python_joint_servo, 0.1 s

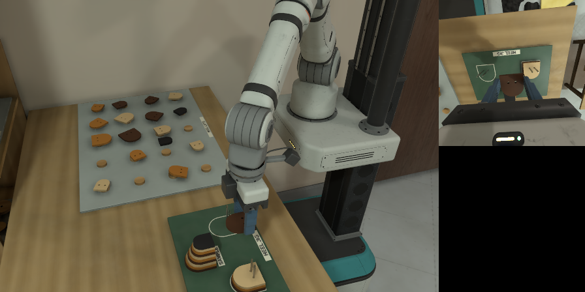R joints -51 38 84 0 58 48, 443 474 129, 0 0 -100, -5 100 0, 50. Torso joints 455. Base. Camera 630 1005 709, -20 -79 -58, -97 25 0
arm.servo_j([-0.892, 0.664, 1.468, -0.003, 1.010, 0.841])
arm.gripper.move(0.050)
torso.move(0.455)
base.move(0.000, 0.000, 0.000)

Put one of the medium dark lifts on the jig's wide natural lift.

arm.servo_j([-0.938, 0.751, 1.310, 0.002, 1.074, 0.885])
arm.gripper.move(0.040)
